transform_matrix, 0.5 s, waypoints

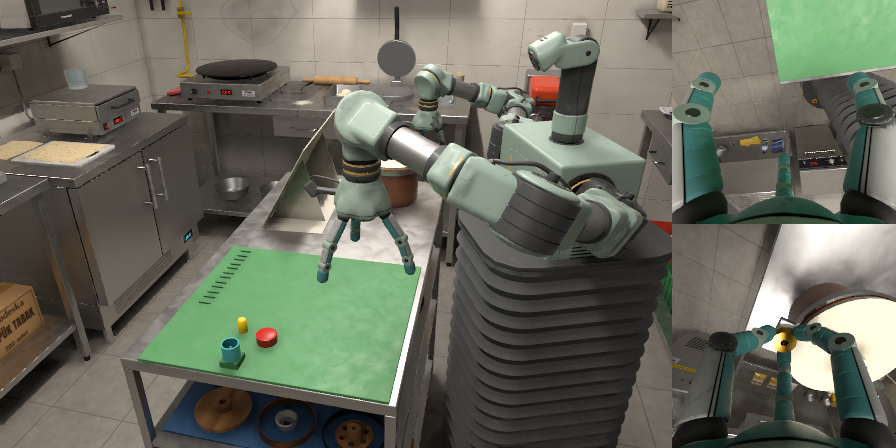R 150 -591 162, 1 0 -100, 90 -44 1, 23, tips 0 -19 146, 17 10 146, -17 10 147. L 490 236 303, 0 0 -100, 0 -100 0, 142, tips 0 82 147, 71 -41 147, -71 -41 147. Base. Camera 615 1015 779, -9 -88 -46, -99 12 -3
right matrix: 0.439 0.899 0.008 0.150 0.899 -0.439 -0.003 -0.591 0.001 0.009 -1.000 0.162; gripper: 0.023; thumb: 0.000 -0.019 0.146; index: 0.017 0.010 0.146; middle: -0.017 0.010 0.147
left matrix: 1.000 -0.001 0.000 0.490 -0.001 -1.000 -0.001 0.236 0.000 0.001 -1.000 0.303; gripper: 0.142; thumb: 0.000 0.082 0.147; index: 0.071 -0.041 0.147; middle: -0.071 -0.041 0.147
base: 0.000 0.000 0.000

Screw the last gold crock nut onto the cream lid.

right matrix: -0.404 0.915 0.006 0.151 0.915 0.404 0.007 -0.592 0.004 0.008 -1.000 0.161; gripper: 0.040; thumb: 0.000 -0.029 0.146; index: 0.025 0.015 0.146; middle: -0.026 0.016 0.147
left matrix: 1.000 0.000 -0.001 0.490 0.000 -1.000 0.000 0.236 -0.001 0.000 -1.000 0.303
base: 0.000 0.000 -0.001
